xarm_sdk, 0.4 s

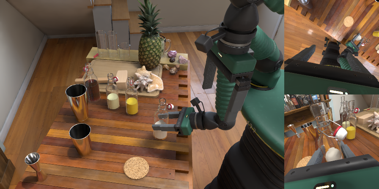R 509 -158 1120, 76 -52 -39, -56 -83 1, 56. L 442 89 1443, 0 0 -100, 0 -100 0, 110. Base. Camera 722 471 1830, -17 -74 -65, -97 23 0
right.set_servo_cartesian([509.2, -158.0, 1120.3, 179.2, -67.1, -33.7])
right.set_gripper_position(432)
left.set_servo_cartesian([442.0, 89.4, 1442.7, -180.0, 0.1, 0.0])
left.set_gripper_position(850)
base.move(0.0, 0.0, 0.0)

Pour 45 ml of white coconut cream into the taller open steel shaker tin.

right.set_servo_cartesian([519.8, -160.8, 1133.4, 186.0, -67.0, -39.8])
right.set_gripper_position(354)
left.set_servo_cartesian([442.2, 89.5, 1442.6, -180.0, 0.1, 0.0])
base.move(0.0, 0.1, 0.0)
